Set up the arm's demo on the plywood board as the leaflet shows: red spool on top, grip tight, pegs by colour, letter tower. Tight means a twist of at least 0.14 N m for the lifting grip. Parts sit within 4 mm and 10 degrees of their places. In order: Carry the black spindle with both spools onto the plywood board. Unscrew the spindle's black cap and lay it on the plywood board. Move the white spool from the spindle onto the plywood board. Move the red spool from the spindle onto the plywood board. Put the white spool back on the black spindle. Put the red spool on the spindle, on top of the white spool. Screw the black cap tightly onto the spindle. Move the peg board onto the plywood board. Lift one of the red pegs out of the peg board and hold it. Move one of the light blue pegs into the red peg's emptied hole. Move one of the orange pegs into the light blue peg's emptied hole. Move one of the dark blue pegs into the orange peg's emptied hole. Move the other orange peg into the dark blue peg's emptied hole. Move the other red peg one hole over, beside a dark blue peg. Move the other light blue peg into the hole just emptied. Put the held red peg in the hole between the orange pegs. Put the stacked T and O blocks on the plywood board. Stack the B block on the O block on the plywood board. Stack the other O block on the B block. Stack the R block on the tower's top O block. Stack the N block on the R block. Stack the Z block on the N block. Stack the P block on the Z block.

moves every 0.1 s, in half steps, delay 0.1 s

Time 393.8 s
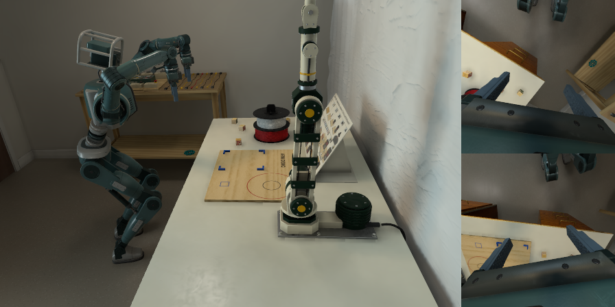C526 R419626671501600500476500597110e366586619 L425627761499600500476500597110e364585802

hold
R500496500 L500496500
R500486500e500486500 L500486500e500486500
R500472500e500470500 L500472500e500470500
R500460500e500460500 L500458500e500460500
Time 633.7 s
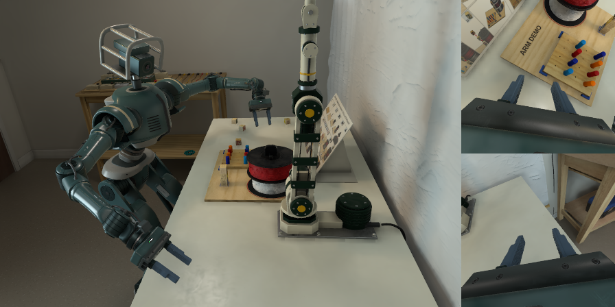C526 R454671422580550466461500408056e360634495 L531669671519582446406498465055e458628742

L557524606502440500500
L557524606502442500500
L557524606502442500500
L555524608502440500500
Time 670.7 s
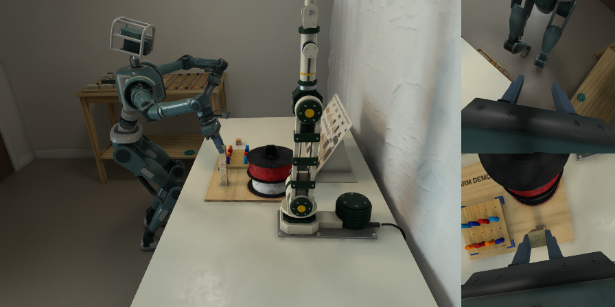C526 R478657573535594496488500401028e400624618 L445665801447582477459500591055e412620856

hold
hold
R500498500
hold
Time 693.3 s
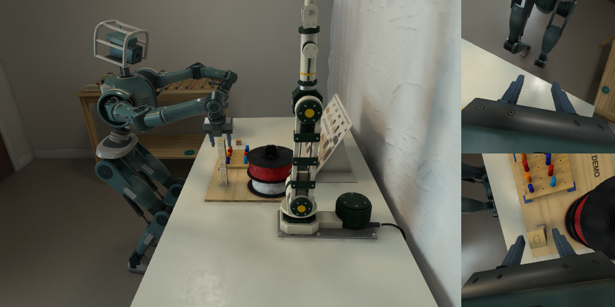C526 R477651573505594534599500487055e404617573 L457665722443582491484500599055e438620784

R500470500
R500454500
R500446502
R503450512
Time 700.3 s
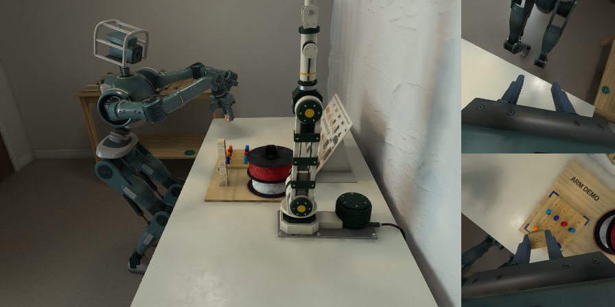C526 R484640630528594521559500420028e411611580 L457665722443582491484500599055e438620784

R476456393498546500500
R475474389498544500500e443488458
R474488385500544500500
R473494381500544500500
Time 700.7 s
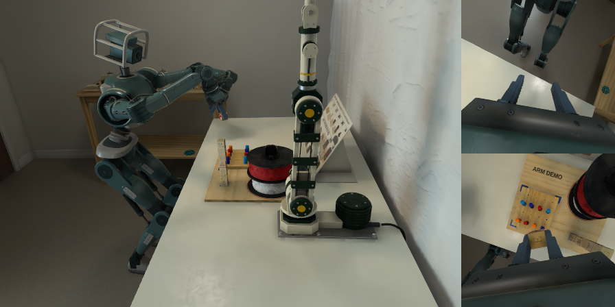C526 R479635608533594511532500405028e399608570 L457665722443582491484500599055e438620784

R471500381500544500500
R472500385500542500500
R473500389498540500500
R478504411498534500500
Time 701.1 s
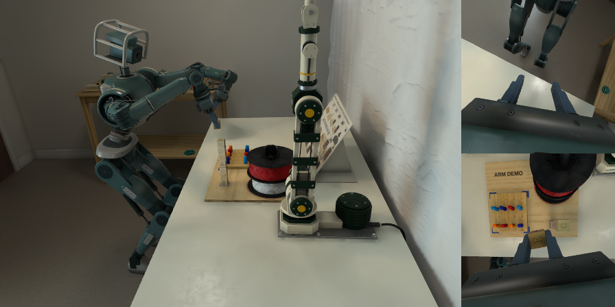C526 R473635583534594501501500400028e387611564 L457665722443582491484500599055e438620784

R484512440500522500500
R492512467500512500500
R497506488
R500502498
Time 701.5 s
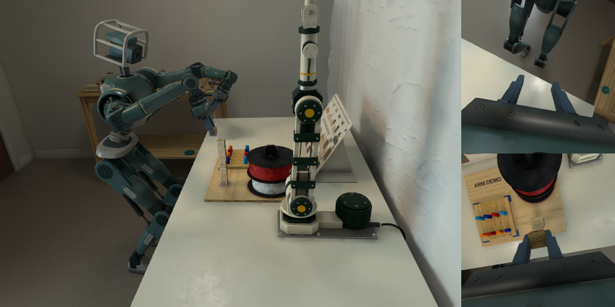C526 R470637574534594497489500401028e384613562 L457665722443582491484500599055e438620784

hold
hold
R516504498e516508507
R530508497500502500500e527502512
R534510498e532500513
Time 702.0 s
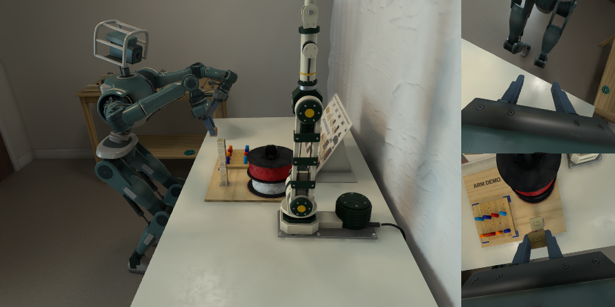C526 R474638573534594497489500401028e387613563 L457665722443582491484500599055e438621784

R530510497498502500500e523496511
R518516498500502500500e513504505
R508516500e502506500
R502516500
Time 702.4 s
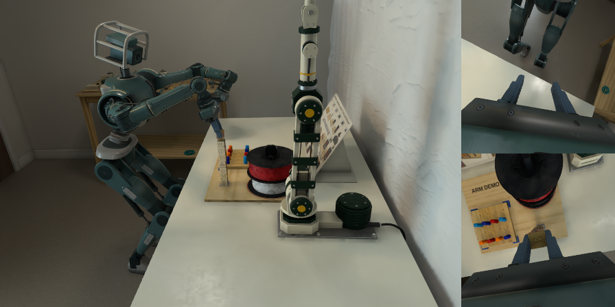C526 R478640573534594496488500401028e390614565 L457665722443582491484500599055e438621784

R500512500
hold
hold
hold
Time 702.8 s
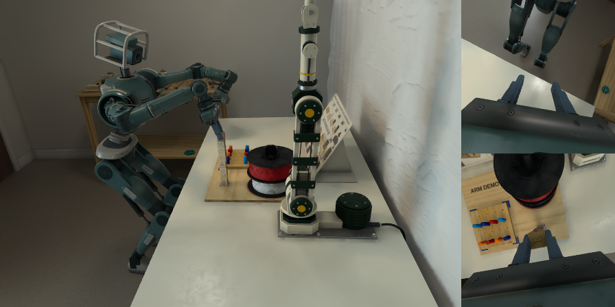C526 R478642573534594496488500401028e390614564 L457665722443582491484500599055e438621784

R500502498500500500528
hold
hold
hold
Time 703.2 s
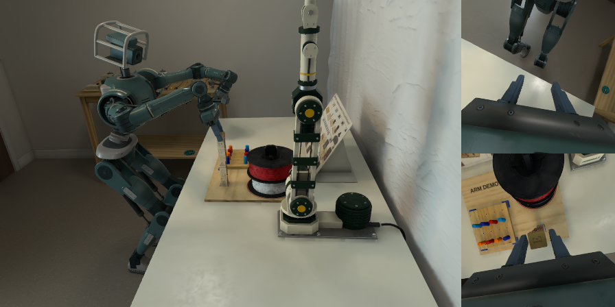C526 R478642573534594496488500401052e390614564 L457665722443582491484500599055e438621784

hold
hold
R500496500
R500480500
R500462502
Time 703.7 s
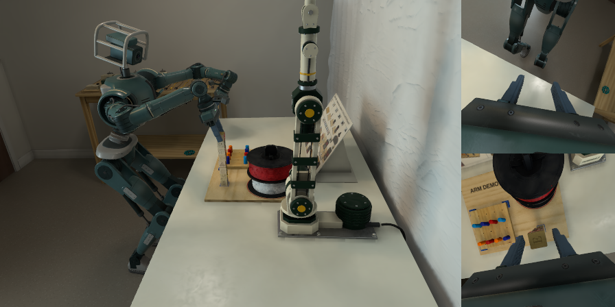C526 R478641573534594496488500401056e390614565 L457665722443582491484500599055e438621784

R500452502
R498450498
R487454495
R473458488
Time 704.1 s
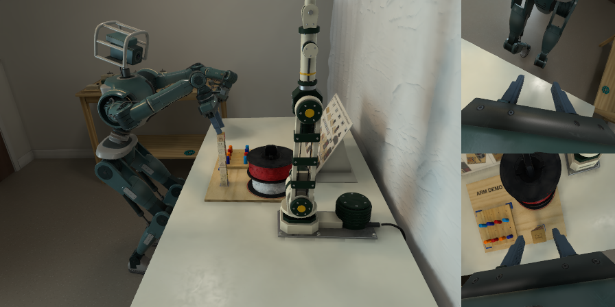C526 R477630573534594496488500401056e391610566 L457665722443582491484500599055e438621784

R445464474
R420470463
R410474457
R417476461
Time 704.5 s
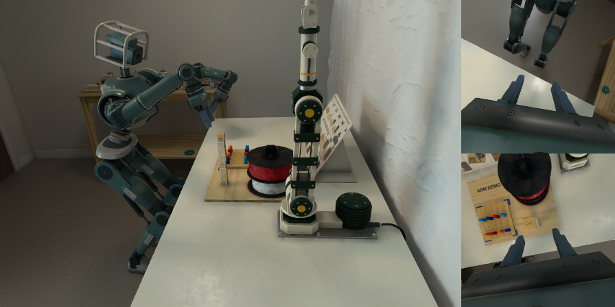C526 R461623565534594496488500401056e380611561 L457665722443582491484500599055e438621784

R438484471
R461490480
R482496492
hold
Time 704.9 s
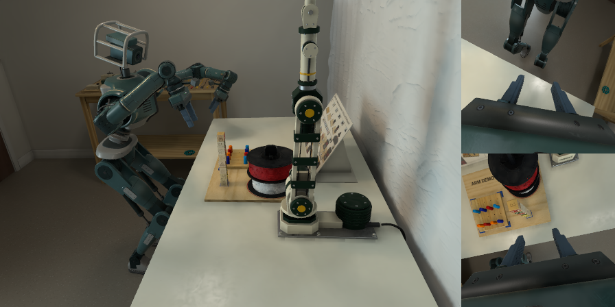C526 R452620561534594496488500401056e373613559 L457665722443582491484500599055e438621784

R500500500
hold
hold
hold
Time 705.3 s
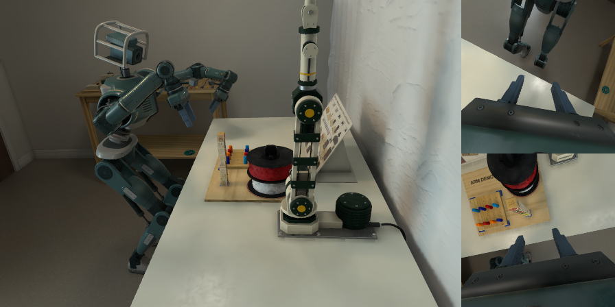C526 R452620561534594496488500401056e373613559 L457665722443582491484500599055e438621784

hold
hold
hold
hold
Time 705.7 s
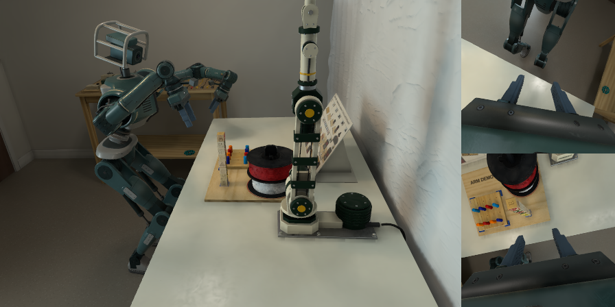C526 R452620561534594496488500401056e373613559 L457665722443582491484500599055e438621784

done
